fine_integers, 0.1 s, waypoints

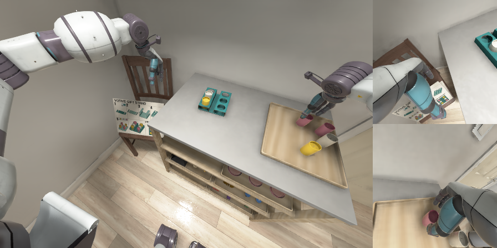R 826 -382 925, 0 0 -100, 68 -73 0, 63, tips 21 18 153, 30 100 154, 6 102 154. L 734 422 967, -37 -12 -92, -92 -12 38, 68, tips 22 2 154, 22 -118 154, 9 -54 93. Base. Head 22 52. Camera 209 28 1375, 57 23 -79, 38 -93 0
82591,-38180,92520,-29219,-11535,65,6265,2148,1772,15323,2958,10004,15425,573,10151,15433,73444,42160,96714,21115,-18214,-2926,6762,2168,191,15353,2159,-11795,15449,893,-5427,9296,0,0,0,3846,9087

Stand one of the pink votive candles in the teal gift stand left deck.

82726,-38236,90520,-29227,-11544,27,6261,2101,1607,15321,3007,9996,15423,573,9951,15433,73439,42162,96725,21112,-18210,-2924,6740,2175,181,15356,2180,-11790,15445,894,-5428,9308,9,13,-1,3825,9074
